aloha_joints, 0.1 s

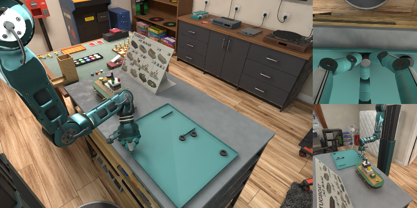R joints -9 -1 93 -33 -113 -59, 341 -14 867, 3 1 -100, 49 87 3, 14, tips 0 -15 153, 15 9 153, -12 7 153. Torso joints 836. Base. Camera 42 -527 1586, 52 58 -63, 75 -67 0
[-0.153, -0.019, 1.615, -0.573, -1.971, -1.021, 0.10, 0.000, -0.015, 0.153, 0.015, 0.009, 0.153, -0.012, 0.007, 0.153, 0.836, 0.000, 0.000, 0.000]

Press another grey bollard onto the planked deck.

[-0.153, -0.020, 1.615, -0.573, -1.970, -1.021, 0.00, 0.000, -0.014, 0.152, 0.014, 0.008, 0.152, -0.008, 0.005, 0.153, 0.836, 0.000, 0.000, 0.000]
